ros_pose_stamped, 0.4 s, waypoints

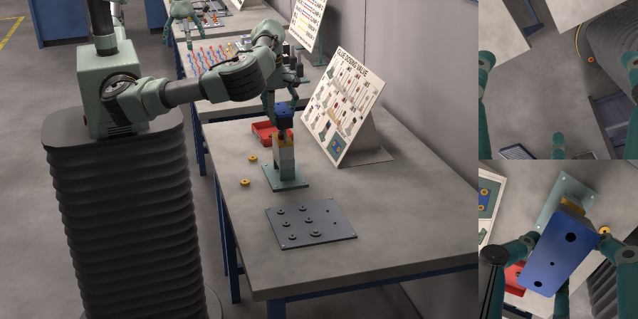R 480 -196 213, 10 0 -99, -99 9 -10, 57, tips 0 -32 151, 30 24 150, -30 24 150. L 305 336 323, 0 0 -100, 0 -100 0, 142, tips 0 82 147, 71 -41 147, -71 -41 147. Base. Camera 21 -1684 864, 19 87 -45, 97 -25 -7
right_pose: {position: {x: 0.4802, y: -0.1963, z: 0.2125}, orientation: {x: -0.675, y: 0.736, z: -0.036, w: 0.036}}
right_gripper: {position: 0.0566}
right_thumb: {thumb_x: 0.0000, thumb_y: -0.0316, thumb_z: 0.1515}
right_index: {index_x: 0.0303, index_y: 0.0240, index_z: 0.1498}
right_middle: {middle_x: -0.0300, middle_y: 0.0244, middle_z: 0.1500}
left_pose: {position: {x: 0.3046, y: 0.3360, z: 0.3235}, orientation: {x: 1.000, y: 0.001, z: 0.000, w: 0.001}}
left_gripper: {position: 0.1421}
left_thumb: {thumb_x: 0.0000, thumb_y: 0.0820, thumb_z: 0.1466}
left_index: {index_x: 0.0711, index_y: -0.0411, index_z: 0.1465}
left_middle: {middle_x: -0.0711, middle_y: -0.0410, middle_z: 0.1465}
base: {forward: 0.0000, left: 0.0000, turn_left: 0.000}

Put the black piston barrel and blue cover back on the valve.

right_pose: {position: {x: 0.4799, y: -0.1965, z: 0.2020}, orientation: {x: -0.674, y: 0.737, z: -0.036, w: 0.036}}
right_gripper: {position: 0.0414}
right_thumb: {thumb_x: 0.0000, thumb_y: -0.0060, thumb_z: 0.1437}
right_index: {index_x: 0.0248, index_y: 0.0086, index_z: 0.1475}
right_middle: {middle_x: -0.0240, middle_y: 0.0086, middle_z: 0.1476}
left_pose: {position: {x: 0.3043, y: 0.3362, z: 0.3235}, orientation: {x: 1.000, y: 0.001, z: -0.001, w: 0.001}}
